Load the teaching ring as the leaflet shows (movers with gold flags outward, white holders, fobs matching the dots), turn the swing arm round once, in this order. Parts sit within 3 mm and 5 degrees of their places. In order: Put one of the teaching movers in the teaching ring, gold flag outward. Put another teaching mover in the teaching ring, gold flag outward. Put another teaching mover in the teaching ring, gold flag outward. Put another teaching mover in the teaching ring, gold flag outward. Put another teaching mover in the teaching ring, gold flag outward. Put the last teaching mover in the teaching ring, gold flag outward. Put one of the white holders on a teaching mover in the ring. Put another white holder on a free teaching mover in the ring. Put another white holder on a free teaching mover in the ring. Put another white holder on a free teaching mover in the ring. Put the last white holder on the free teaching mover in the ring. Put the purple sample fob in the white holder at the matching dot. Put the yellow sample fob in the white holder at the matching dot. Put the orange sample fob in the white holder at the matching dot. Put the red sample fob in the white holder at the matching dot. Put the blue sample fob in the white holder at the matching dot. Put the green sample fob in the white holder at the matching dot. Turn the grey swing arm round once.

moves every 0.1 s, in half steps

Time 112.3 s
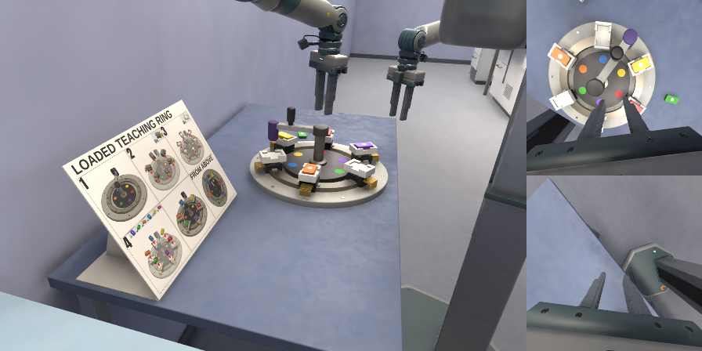C528 R624611575500600500545500411041e696526616 L547592529500600500455500589041e490497474

R436496510500476500500 L452488533500518500500
R401496522500462500504 L419484548500530500503
R365496530500448500500 L380478556500538500500
R343496533500438500503 L354474552502546499505
R329496533501434502500 L338482536502548499500
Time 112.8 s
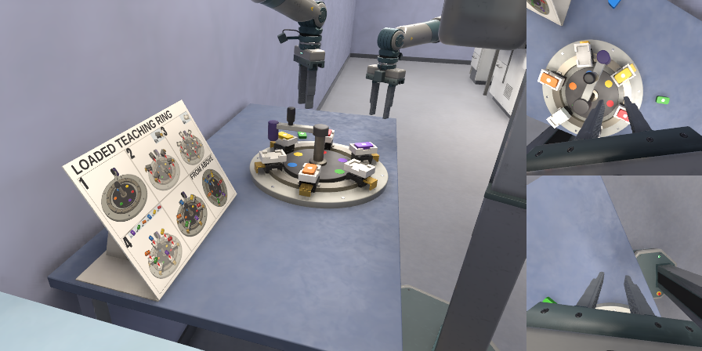C528 R605611579500600499566499425047e680533617 L531589538500600499473501596046e488491472

R321496533503432501500 L336494518502550499500
R319496533503432501500 L335518500501552502500
R319494533503432501500 L336544487501552502500e488518457
R320500531501432502500 L334570474501552502500e492538464
R321508529501432502500 L331588466501552502505e497552468
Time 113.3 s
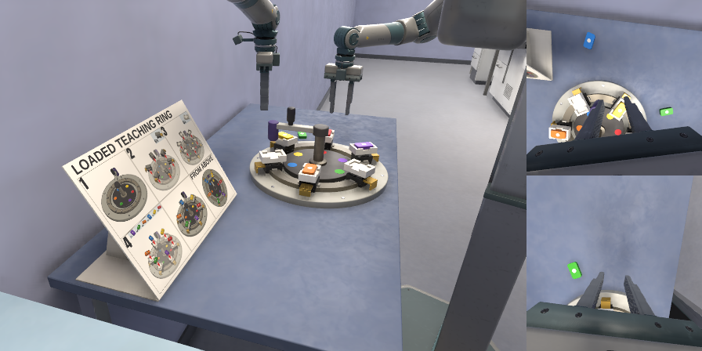C528 R569611587501600500593499463047e648536617 L498594540501600499508501600046e485492463

R328532529501434502500 L333600455501552502500e502566474
R344554527501440502500 L336604448501552502497e507570478
R381572524501454502500 L340602440501550502500e513574487
R422578517502470503500 L347594436502548503500
R461566510 L370586441502540503500
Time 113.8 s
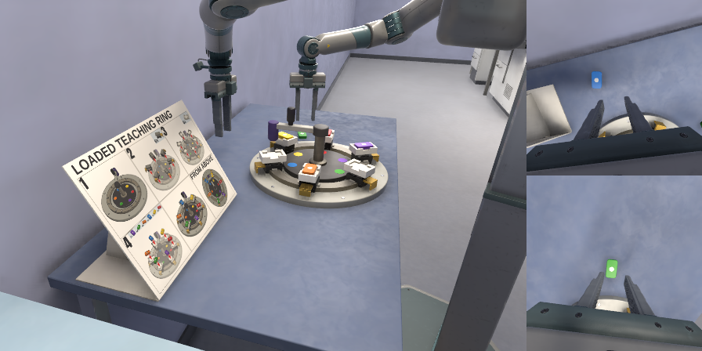C528 R540622592501600499600499500047e622537610 L465613531501600499541500591048e486505459

R486550505 L402576453502532503500
R498530501 L440564469
L469552483499512503500
L490538492
R503500501500500500500 L501528497
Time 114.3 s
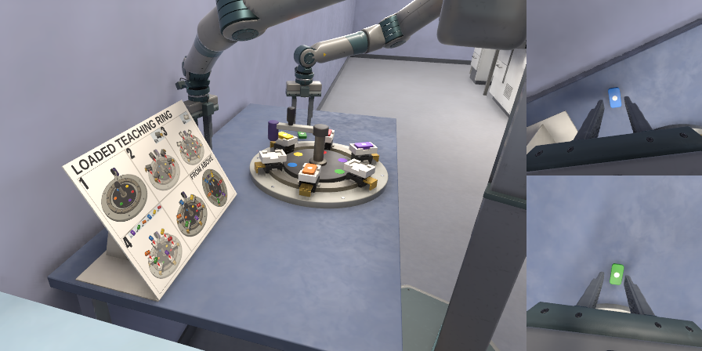C528 R538628593500600500600500502047e620540607 L452625525501600500554500584048e490516461

hold
hold
L503500498
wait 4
R504498499 L504496499
hold
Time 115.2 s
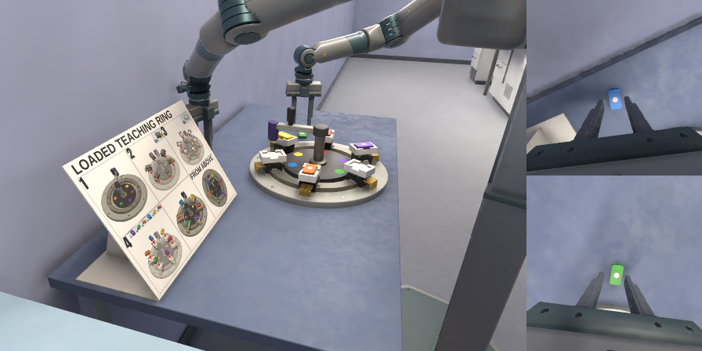C528 R538628593500600500600500502047e620540607 L452628525500600500554500584048e491517462

L504496499
hold
hold
R504506499 L504506499
R508516502 L504518499
R512528499 L506528498
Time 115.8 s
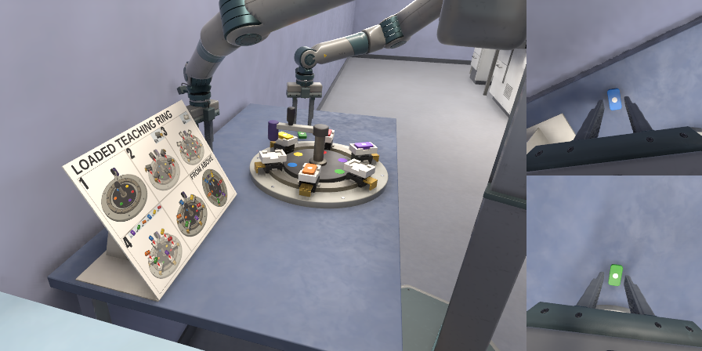C528 R539630593500600500600500502047e620540607 L452630525500600500554500584048e491518462

R512534499 L506532498
R508532497 L504528499
R507526495 L504524499
R505518497 L503516501
R503510498
